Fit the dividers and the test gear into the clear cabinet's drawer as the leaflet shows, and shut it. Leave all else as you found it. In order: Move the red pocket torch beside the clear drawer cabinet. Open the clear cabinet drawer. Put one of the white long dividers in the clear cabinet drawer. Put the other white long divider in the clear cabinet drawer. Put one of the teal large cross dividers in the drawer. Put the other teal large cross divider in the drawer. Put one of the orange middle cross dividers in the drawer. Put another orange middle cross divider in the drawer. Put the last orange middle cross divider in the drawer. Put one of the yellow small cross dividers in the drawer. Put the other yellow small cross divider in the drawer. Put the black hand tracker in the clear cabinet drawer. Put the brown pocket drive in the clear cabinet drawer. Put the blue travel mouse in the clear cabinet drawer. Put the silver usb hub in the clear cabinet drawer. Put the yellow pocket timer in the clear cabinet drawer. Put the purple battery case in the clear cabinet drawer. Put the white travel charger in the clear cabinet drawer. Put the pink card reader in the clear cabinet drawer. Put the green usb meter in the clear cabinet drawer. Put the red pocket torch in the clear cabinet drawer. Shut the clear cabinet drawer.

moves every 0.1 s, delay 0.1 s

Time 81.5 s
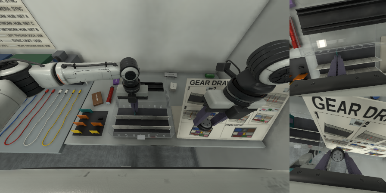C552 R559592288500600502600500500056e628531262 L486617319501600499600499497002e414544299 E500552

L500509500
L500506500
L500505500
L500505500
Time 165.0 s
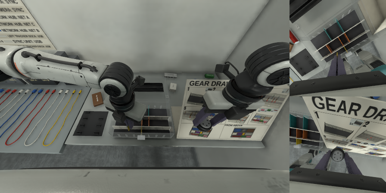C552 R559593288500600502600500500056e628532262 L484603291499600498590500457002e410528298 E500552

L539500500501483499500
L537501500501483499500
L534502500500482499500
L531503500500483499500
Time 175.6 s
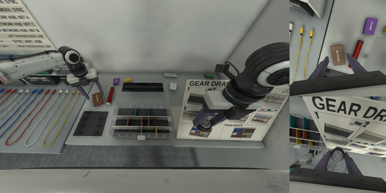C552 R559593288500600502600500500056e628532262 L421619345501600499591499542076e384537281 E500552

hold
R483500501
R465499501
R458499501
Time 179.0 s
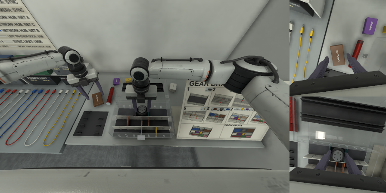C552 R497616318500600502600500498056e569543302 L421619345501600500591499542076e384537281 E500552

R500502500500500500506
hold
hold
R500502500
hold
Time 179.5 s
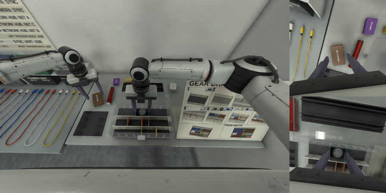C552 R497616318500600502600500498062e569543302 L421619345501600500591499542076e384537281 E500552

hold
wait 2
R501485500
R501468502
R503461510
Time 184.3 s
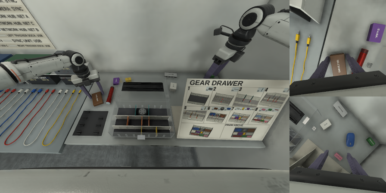C552 R589589352499600509584496554078e617529278 L418626353502600499591499542070e390540286 E500552

hold
hold
hold
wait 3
L500490500
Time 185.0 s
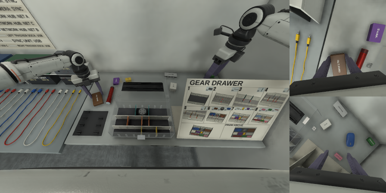C552 R589589352499600509584496554078e617529278 L418626353501600499591499542058e390540286 E500552

L501480500
L504470497
L508465493500501500500
L513467491500507500500
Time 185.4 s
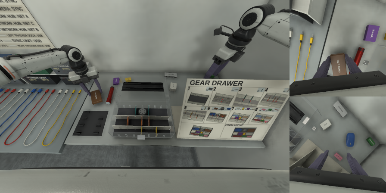C552 R589589352499600508584496554078e617529278 L419618352502600500591499541058e388537285 E500552

L518472490499514500500
L521477489499516500500
L524480488500517500500e503488503
L525481489500517500500
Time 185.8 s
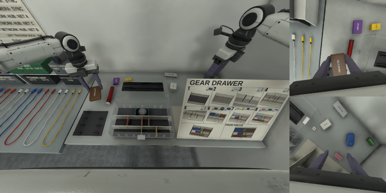C552 R589589352499600508584496554078e617529278 L427606348501600500597499525058e387532284 E500552

L524482489499517500500
L525484488499517500500
L526485488500516499500
L526488488502516498500
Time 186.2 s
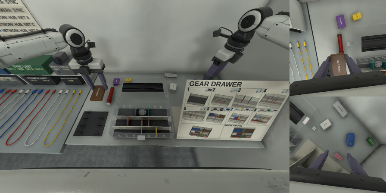C552 R589590352499600508584496554078e617530278 L438599343501600499600499499058e389529285 E500552

L528491488505517497500
L530495488506517497500
L531496488505516497500e503497502
L533496488505516497500
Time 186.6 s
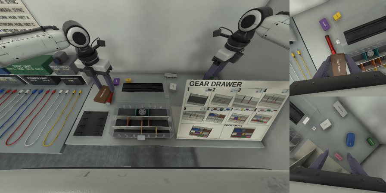C552 R589590352499600508584496554078e617530278 L450595338504600506596497473058e389529286 E500552

L532495488505517497500
L531496487505517497500
L532496487506516496500
L532496487506516496500
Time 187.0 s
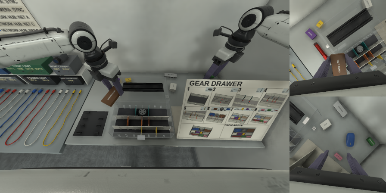C552 R589589352499600509584496554078e617530278 L465593332511599512586497449058e392527287 E500552

L532496487505517497500e509497506
L533496487505517497500
L533496487506516497500
L532497488506516497500
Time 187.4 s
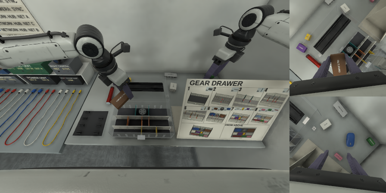C552 R589589352499600508584496554078e617530278 L480591326519597517570498429058e395527290 E500552

L532497489506517496500
L531498491507515496500
L530499494508512496500
L530501496508511496500e512502507
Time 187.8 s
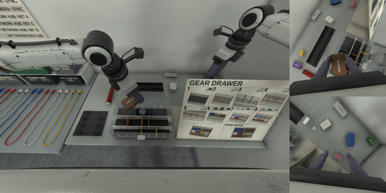C552 R589589352499600509584496554078e617530278 L494589321529594521551503414058e400528293 E500552

L529502497509511496500
L529501497509511496500
L529501496509511495500
L529501496509511495500
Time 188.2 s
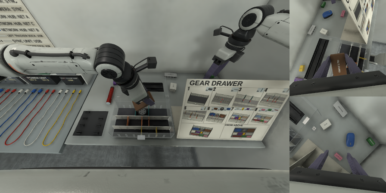C552 R589589352499600509584496554078e617530278 L507590320538588527536513408058e406530296 E500552

L529501496509511496500
L527501497509511496500
L524503498508510496500e509506504
L518509498505506497500
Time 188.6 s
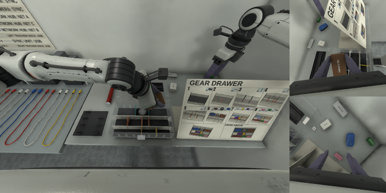C552 R589589352499600509584496554078e617530278 L520591318549581532521524405058e411534299 E500552

L512514499
L508516499
L504517500
L502511499
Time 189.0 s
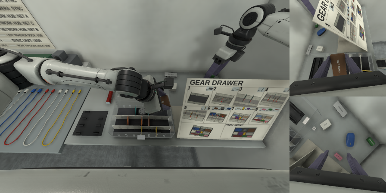C552 R589588352499600509584496554078e617529278 L526594317553579532517528405058e415537300 E500552

hold
hold
hold
L499502501495504502500
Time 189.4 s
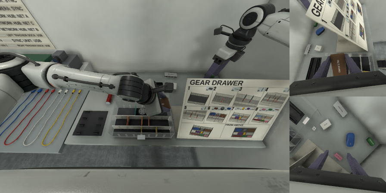C552 R589588352499600509584496554078e617529278 L527598317553579532517528405058e416539300 E500552

L499504501490507503500
L500504501489507503500
L500504500489507503500
L500504499489508503500
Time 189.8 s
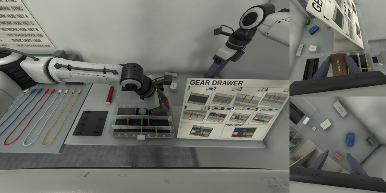C552 R589588352499600509584496554078e617529278 L527600317551584516507515401058e416537300 E500552

L500505499490507503500
L500506499494504502500e505502501
L500507500
L499508500500500500500
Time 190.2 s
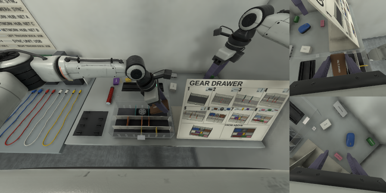C552 R589590352499600508584496554078e617530278 L527604317549587501498502400058e419539301 E500552

L499509500
L499509500
L499509500
hold
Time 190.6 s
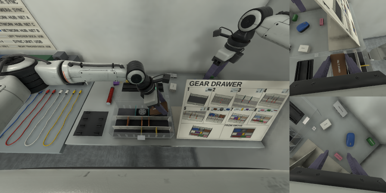C552 R589590352499600508584496554078e617530278 L527608317550587502499503400058e419541301 E500552

hold
hold
L499502500
L499501499
hold
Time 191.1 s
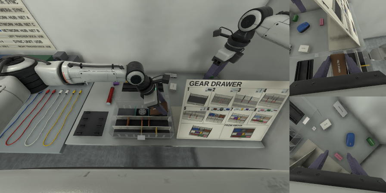C552 R589590352499600509584496554078e617530278 L527608317550587502498503400058e418542301 E500552

L500501499
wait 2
L499501499499500500514
L499501499499500500506
hold
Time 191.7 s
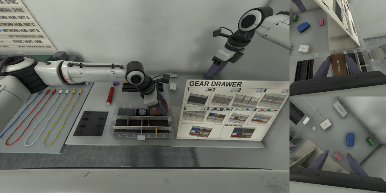C552 R589590352499600509584496554078e617530278 L527608317550587502499503400058e419541301 E500552

hold
hold
L500502503
hold
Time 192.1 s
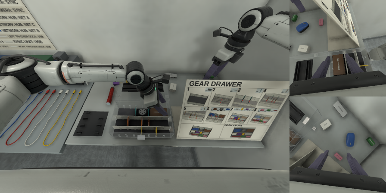C552 R589590352499600509584496554078e617530278 L527608316550587501498502400064e418542301 E500552

hold
hold
hold
L494488502
L488476503499499501500e488484498
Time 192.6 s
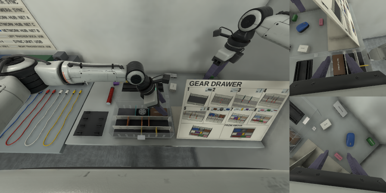C552 R589590352499600509584496554078e617530278 L526607316550587501498502400064e419542301 E500552

L484475505497494503500
L483483506494488505500
L484489509493485506500
L483494511493485507500
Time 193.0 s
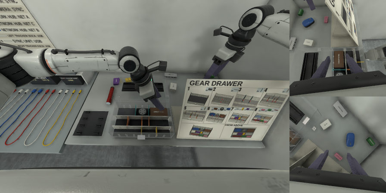C552 R589589352499600509584496554078e617530278 L519598319545589502511497401064e415534300 E500552

L483496511493486507500
L483496511493485507500
L483495510494485507500
L482495509494486507500
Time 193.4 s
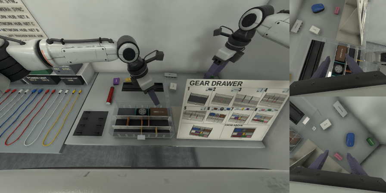C552 R589589352499600509584496554078e617530278 L512596324535594501534489407064e415530300 E500552

L482496511493485506500e502489500
L482498512493485506494
L482499515495484505500
L482500516497483504500
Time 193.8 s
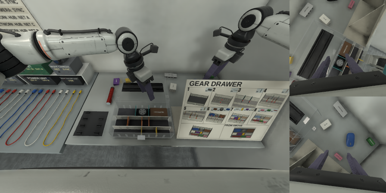C552 R589590352499600509584496554078e617530278 L504595329527596499553484417064e416526300 E500552

L481500518498483504500
L480501519498483504500
L481501520498483503500
L481501520498482503500
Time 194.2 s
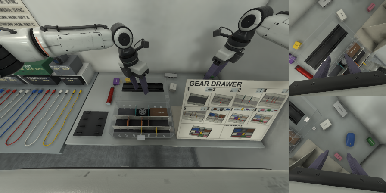C552 R589590352499600509584496554078e617530278 L495595337521598501576485437058e415525299 E500552

L481501519498482504500
L481501519498483504500e503495500
L481501519498483504500
L482501519498483503500
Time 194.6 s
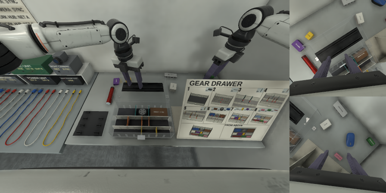C552 R589589352499600509584496554078e617529278 L486595346515599503591487461058e415524299 E500552

L481502518498483503500
L480502518498483504500
L480501519498482504500
L481501518498482503500
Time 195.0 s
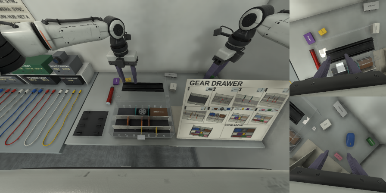C552 R589589352499600509584496554078e617530278 L477596354509600502599491486058e417524300 E500552

L482502518498483503500
L481502518498483504500
L481502518498483504500e514499503
L482502517499484503500
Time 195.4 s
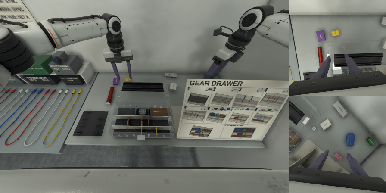C552 R589589352499600509584496554078e617530278 L468596362504600500599496514058e421524301 E500552

L490500511500490502500
L496500504
hold
L500500500
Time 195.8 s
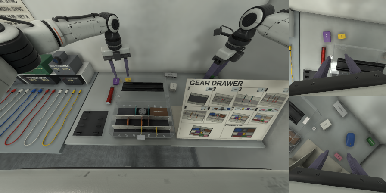C552 R589589352499600509584496554078e617530278 L464596366501600499597499526058e425524302 E500552

hold
B509500500
B525500500
B539500500
B544500500
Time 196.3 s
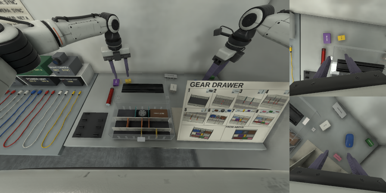C551 R589588353499600509584496554078e617530279 L464596366501600500597499526058e425524303 E500552

B539500500
B526500500
hold
hold
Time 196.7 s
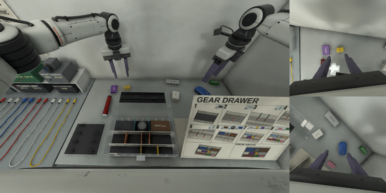C552 R589589352499600508584496554078e617529277 L464597366501600499597499526058e425524301 E500552

hold
hold
hold
hold
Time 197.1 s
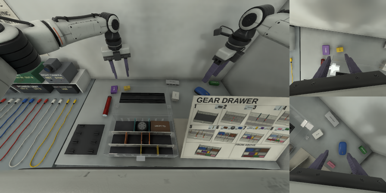C552 R589589352499600509584496554078e617530278 L465596366501600500597499526058e425524302 E500552

hold
hold
Re500491499
Re500483498
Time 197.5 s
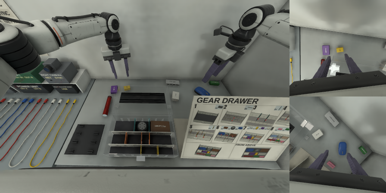C552 R589589352499600509584496554078e617530278 L464596366501600500597499526058e425524302 E500552

Re499481498
Re498482499
Re497483499
Re496482499
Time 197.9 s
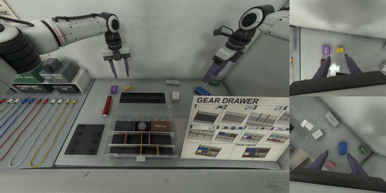C552 R589589352499600508584496554078e617522277 L464596366501600500597499526058e425524302 E500552

Re496482499
Re495482500
Re494482500
hold
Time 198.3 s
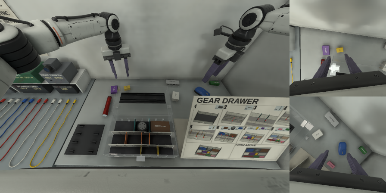C552 R589589352499600508584496554078e615514277 L464596366501600500597499526058e425524302 E500552

hold
hold
R501504501500493500538
R502508502500485499500
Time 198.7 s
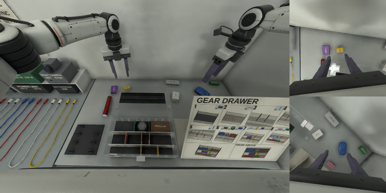C552 R589589352499600509584496554078e614511277 L464596366501600500597499526058e425524302 E500552

R504510502499483499500
R504510502499483500500
R503510502500483500500
R503510502500484499500
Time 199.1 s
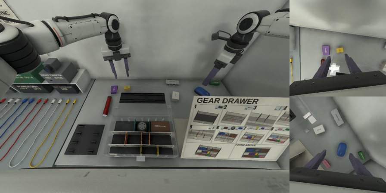C552 R590593353498600507568496573108e614515278 L464596366501600500597499526058e425524302 E500552

R503510502500484499500
R503510502500483499500
R503510502499483499500
R503509502499483500500
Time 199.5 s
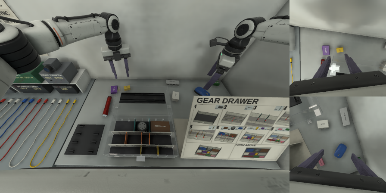C552 R592597354497600506547496588116e614518279 L464596366501600500597499526058e425524302 E500552

R502510502500483500500
R503510503500484499500
R503509503500484499500
R503509502500483499500
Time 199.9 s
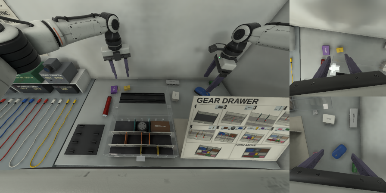C552 R593602355497600504523497597116e613521280 L464596366501600500597499526058e425524302 E500552

R503510502500483499500
R503510502499483500500
R503510502499483500500e496503504
R503510502500484499500
